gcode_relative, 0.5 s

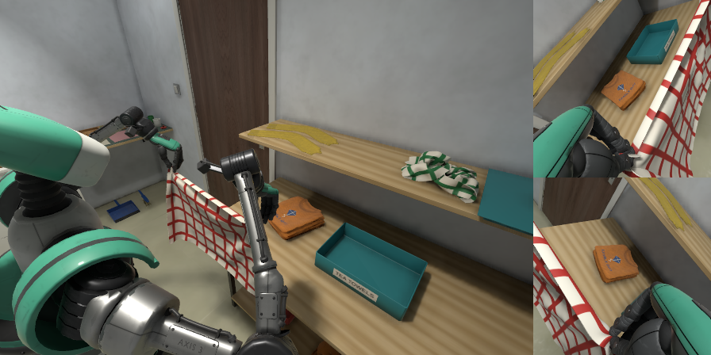R 392 -228 363, -9 -4 -99, 93 35 -10, 0, tips 15 36 123, 22 47 125, 3 44 124, -13 47 122, -28 49 109. L 393 204 361, -6 -3 -100, -80 60 3, 0, tips 16 -43 124, 22 -50 126, 8 -48 126, -13 -47 122, -28 -48 109. Base. Camera 45 -592 786, 63 59 -51, 67 -74 -1

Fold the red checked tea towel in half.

T1 G91 G1 X-0.7 Y-0.4 Z-39.6 A-0.4 B0.4 C0.1 S0.0
T2 G91 G1 X-1.2 Y3.3 Z-39.8 A-6.0 B-4.1 C-22.5 S0.6
